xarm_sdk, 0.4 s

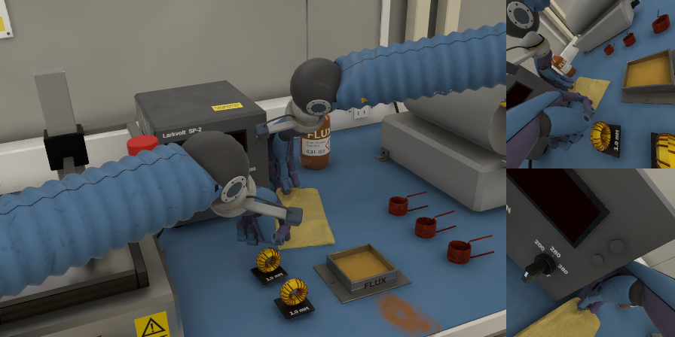R 919 -33 28, 0 0 -100, 100 5 0, 0, tips 14 36 144, 23 47 142, 6 47 142, -10 42 138. L 738 81 9, 4 -4 -100, -77 64 -5, 0, tips 35 -90 107, 29 -120 141, 6 -31 68, -9 -29 62. Camera 144 291 463, 86 -29 -43, -35 -94 -5
right.set_servo_cartesian([919.2, -32.6, 27.7, 180.0, 0.0, 93.0])
right.set_gripper_position(0)
right.move_thumb(14.5, 35.5, 143.7)
right.move_index(23.1, 46.9, 142.2)
right.move_middle(6.1, 46.8, 142.2)
right.move_ring(-10.4, 41.8, 137.6)
left.set_servo_cartesian([737.6, 81.4, 8.6, -177.1, -0.3, -129.7])
left.set_gripper_position(0)
left.move_thumb(34.9, -89.9, 106.8)
left.move_index(29.4, -119.5, 141.4)
left.move_middle(5.6, -30.9, 67.6)
left.move_ring(-8.8, -28.9, 61.5)

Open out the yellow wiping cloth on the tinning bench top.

right.set_servo_cartesian([922.4, -33.0, 23.6, 180.0, 0.1, 93.0])
right.set_gripper_position(171)
right.move_thumb(14.7, 20.0, 144.3)
right.move_index(22.8, 62.9, 142.1)
right.move_middle(6.2, 62.1, 141.3)
right.move_ring(-10.5, 58.4, 137.0)
left.set_servo_cartesian([736.6, 81.9, 5.9, -178.0, -0.1, -129.8])
left.move_thumb(34.9, -89.8, 106.8)
left.move_index(29.4, -112.6, 143.5)
left.move_middle(5.7, -30.1, 67.7)
left.move_ring(-8.7, -29.0, 61.8)
